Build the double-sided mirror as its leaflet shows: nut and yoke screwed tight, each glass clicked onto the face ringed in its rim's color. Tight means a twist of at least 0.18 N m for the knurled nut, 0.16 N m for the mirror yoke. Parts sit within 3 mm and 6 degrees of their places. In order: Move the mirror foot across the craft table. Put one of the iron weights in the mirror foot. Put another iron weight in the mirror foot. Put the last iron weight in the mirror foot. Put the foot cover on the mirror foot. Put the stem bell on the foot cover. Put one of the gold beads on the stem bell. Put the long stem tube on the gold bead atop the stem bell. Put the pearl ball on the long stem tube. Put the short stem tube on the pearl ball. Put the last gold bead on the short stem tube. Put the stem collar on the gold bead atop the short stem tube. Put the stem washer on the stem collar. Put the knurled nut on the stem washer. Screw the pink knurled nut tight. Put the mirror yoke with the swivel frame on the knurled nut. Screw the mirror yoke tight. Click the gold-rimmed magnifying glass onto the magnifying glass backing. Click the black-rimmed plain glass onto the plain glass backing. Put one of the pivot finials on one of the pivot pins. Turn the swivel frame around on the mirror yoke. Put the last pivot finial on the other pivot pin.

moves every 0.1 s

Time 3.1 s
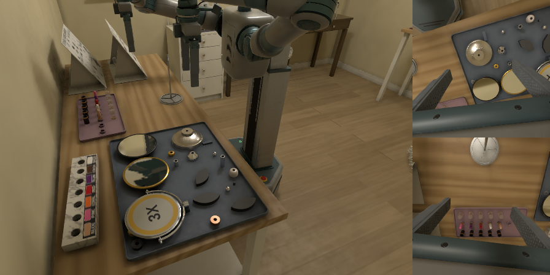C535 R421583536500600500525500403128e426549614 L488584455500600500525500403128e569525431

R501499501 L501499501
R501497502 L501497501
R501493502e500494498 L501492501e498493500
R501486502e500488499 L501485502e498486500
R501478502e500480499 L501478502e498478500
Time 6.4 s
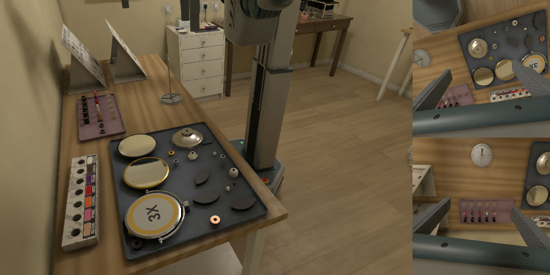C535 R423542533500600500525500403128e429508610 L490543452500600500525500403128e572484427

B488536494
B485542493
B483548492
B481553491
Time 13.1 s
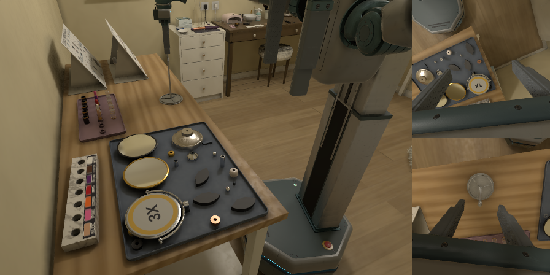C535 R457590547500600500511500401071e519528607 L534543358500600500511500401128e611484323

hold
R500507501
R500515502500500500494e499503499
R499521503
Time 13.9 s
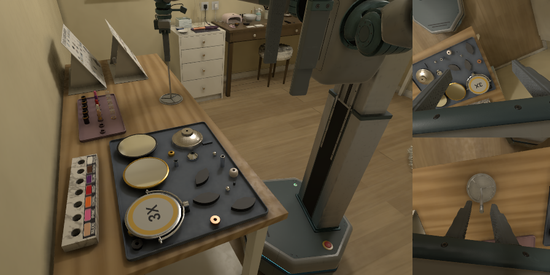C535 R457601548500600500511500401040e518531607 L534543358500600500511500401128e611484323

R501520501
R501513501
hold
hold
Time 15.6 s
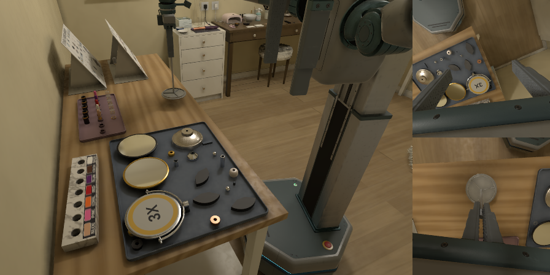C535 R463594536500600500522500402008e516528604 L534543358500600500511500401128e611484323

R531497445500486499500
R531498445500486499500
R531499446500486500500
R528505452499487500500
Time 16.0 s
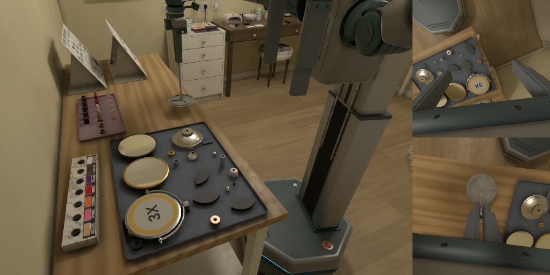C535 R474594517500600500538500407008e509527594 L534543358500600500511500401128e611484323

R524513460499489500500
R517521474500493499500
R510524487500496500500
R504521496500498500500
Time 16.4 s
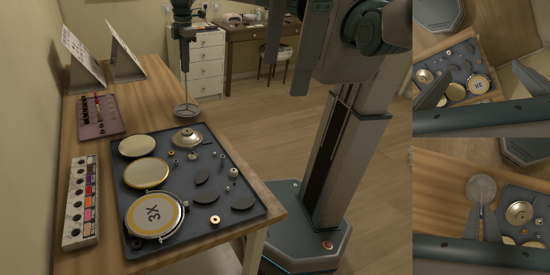C535 R480600506500600500547500412008e505530588 L534543358500600500511500401128e611484323

R502516500e498508497
R501511501e499503499
R502508501
hold
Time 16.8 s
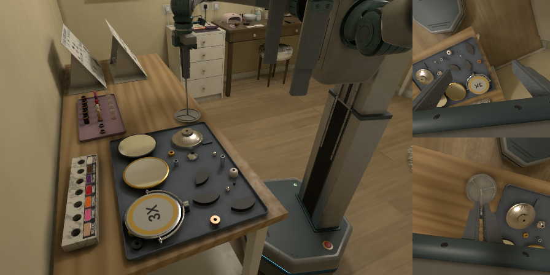C535 R480605506500600500548500412008e505532587 L534543358500600500511500401128e611484323

hold
hold
R501498501
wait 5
R501498502
hold
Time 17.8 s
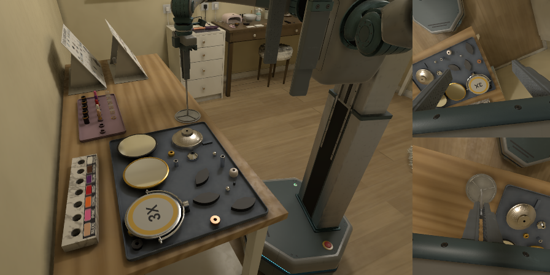C535 R480606506500600500548500412008e504533587 L534543358500600500511500401128e611484323

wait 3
R501500501
R501502501
R501498501
hold
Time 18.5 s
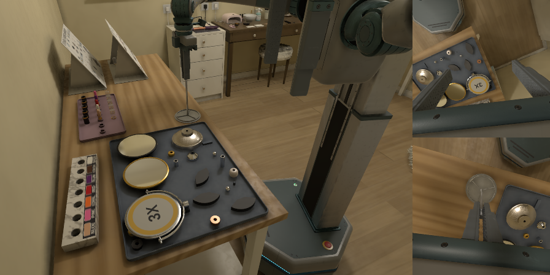C535 R480606506500600500548500412008e505533587 L534543358500600500511500401128e611484323

hold
hold
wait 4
L502500499
L503502497500499501500
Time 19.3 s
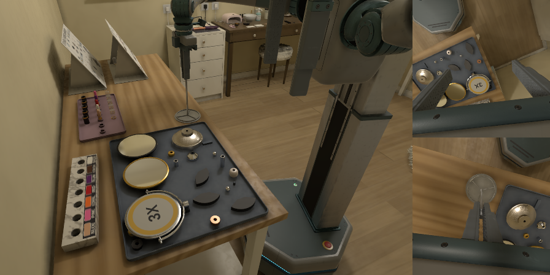C535 R480606506500600500548500412008e505533588 L534543358500600500511500401128e611485323

L505504494501498501500
L507506491501498501500e508509495
L508508488501498501500e510511494
L508511486501497502500e512514493
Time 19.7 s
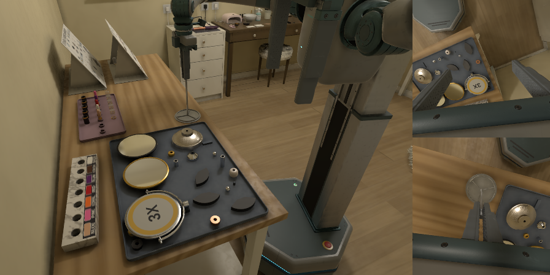C535 R480606506500600500548500412008e505533588 L536545355499600501513502401128e614488321

L509514486502497502500e512520491
L509517486502497502500e512524490
L509520486502497502500e512527489
L509523487503497502500e511531489
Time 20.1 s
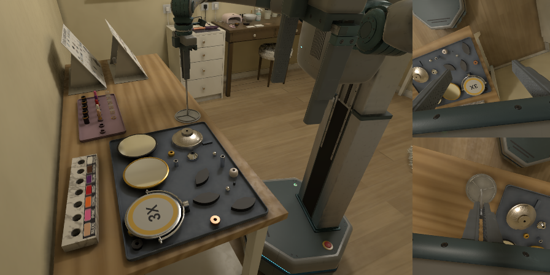C535 R480606506500600500548500412008e505533588 L538551350496600504517505402128e619497317

L508527489503498502500e510533489
L506529491504499501500e507536489
L504532495504500501500e504539489
L501533499504501502500
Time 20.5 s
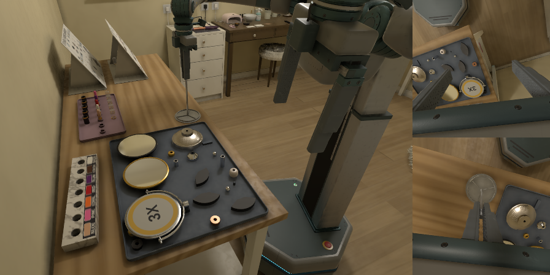C535 R480606506500600500548500412008e505533588 L540561346494599509518510402128e623510313

L498535504503502502500e495542491
L495535508503503502500e491543492
L492535513503504502500e485544493
L488533518503506502500e480547494
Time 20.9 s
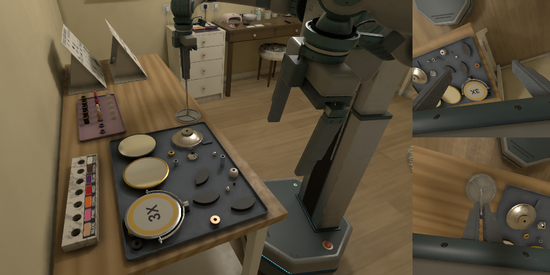C535 R480606506500600500548500412008e505533588 L538573348492599513515514402128e621525310

L485532522502507503500e474549495
Re500500499 L483530526502509503500e468547497
L480527529501510503500e464544499
L478522533500511504500e460538502
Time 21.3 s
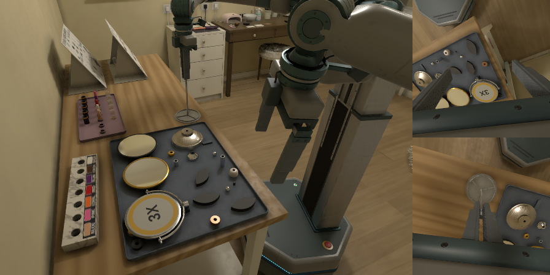C535 R480606506500600500548500412008e505533588 L532584356491598517505517402128e613539309

L476519535499511504500e456533504
L476515537499512504500e455527506
L477512537498512504500e455521507
L478509536497512505500e457515508
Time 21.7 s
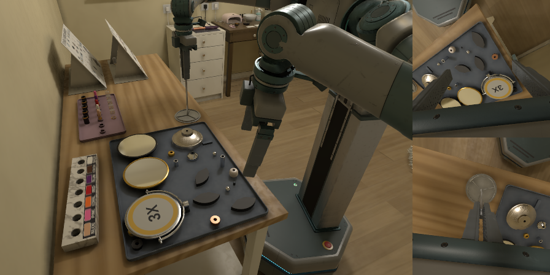C535 R480606506500600500548500412008e505533588 L523590367489598517491516402128e598549310

L479506535496512505500e457511509
L480503533496511505500e459507510
L482502531496511504500e460505511
L484501529496510504500e463501511
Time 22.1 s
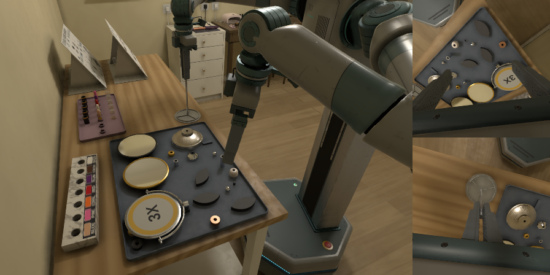C535 R480606506500600500548500412008e505533588 L516592379486598514477510403128e584552313

L486499526496509504500e466499511
L488498523496508504500e469497511
L490497520496507504500e474497509
L492497517496506503500e478496508
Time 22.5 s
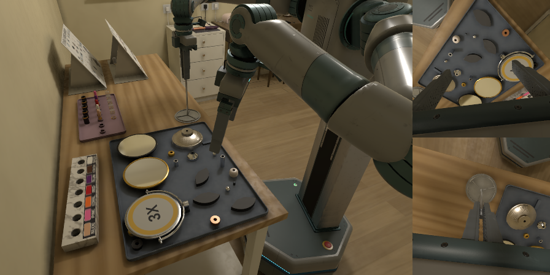C535 R480606506500600500548500412008e505533588 L511592387483598510467504406128e574551317

L494497513497505503500e483496507
L496498510498504502500e487497506
L498499507499503502500
hold
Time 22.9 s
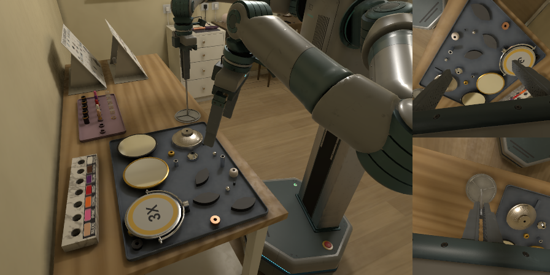C535 R480606506500600500548500412008e505533588 L509592390481598508462500408128e569550318

hold
L501499501
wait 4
L502498501
hold
hold
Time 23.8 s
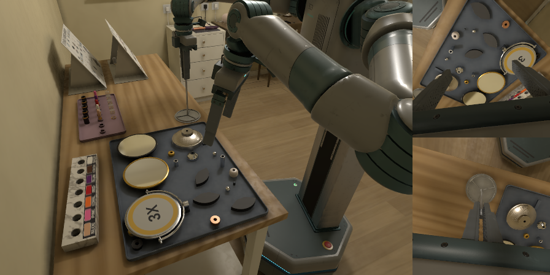C535 R480606506500600500548500412008e505533588 L509592391481598509461500408128e569550318

L502498501
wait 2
L501499501
R501499500500500500540 L500503502
R501499500500500500540 L498516505
R501495500500500500540 L495532509500500500487
